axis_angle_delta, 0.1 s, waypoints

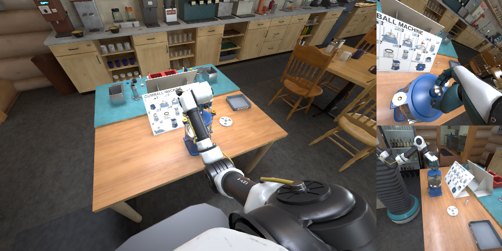R 553 -334 315, 1 1 -100, 78 -62 0, 39, tips 15 19 125, 24 73 125, 6 74 125, -10 40 65, -21 39 59. Base. Head -25 48. Camera 63 -37 838, 61 -28 -74, -42 -91 0

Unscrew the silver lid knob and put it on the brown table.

rotation: -0.01 0.02 -1.00 55.2; thumb: 0.1 -0.1 0.0; index: 0.0 -0.1 0.0; middle: 0.0 0.0 0.0; ring: 0.0 0.0 0.1; little: 0.0 0.0 0.0
base: 0.0 0.1 0.0
head: 0.1 0.1
